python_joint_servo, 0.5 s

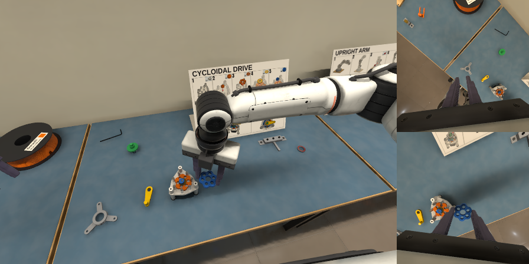R joints 86 28 -97 113 83 -84 -67, 375 -76 109, 0 -1 -100, -47 -88 1, 51. L joints 112 73 -86 125 -70 107 -70, 331 311 305, 0 0 -100, 82 -57 0, 21. Torso joints 385. Base. Head -9 48. Camera 148 -12 572, 66 -10 -74, -15 -99 0
right.servo_j([1.500, 0.486, -1.697, 1.967, 1.454, -1.458, -1.162])
right.gripper.move(0.051)
left.servo_j([1.951, 1.279, -1.495, 2.176, -1.223, 1.863, -1.224])
left.gripper.move(0.021)
torso.move(0.385)
base.move(0.000, 0.000, 0.000)
head.move(-0.149, 0.839)

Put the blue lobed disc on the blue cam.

right.servo_j([1.474, 0.221, -1.691, 1.705, 1.457, -1.447, -1.204])
right.gripper.move(0.041)
left.servo_j([1.944, 1.283, -1.500, 2.181, -1.230, 1.854, -1.225])
torso.move(0.388)
head.move(-0.151, 0.838)
